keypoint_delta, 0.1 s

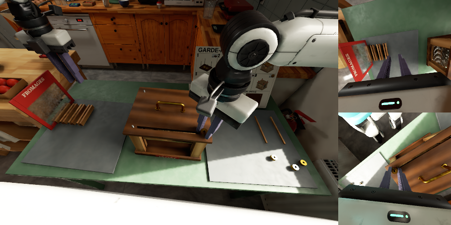R 108 339 187, 0 100 0, -68 0 73, 22. L -365 309 401, 0 100 0, 99 0 -11, 27. Base. Head 6 53. Camera 549, 0 80 61, 100 0 0

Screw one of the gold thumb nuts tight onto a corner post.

R500501500489500500511500500 L500500500 B500500500 E500500
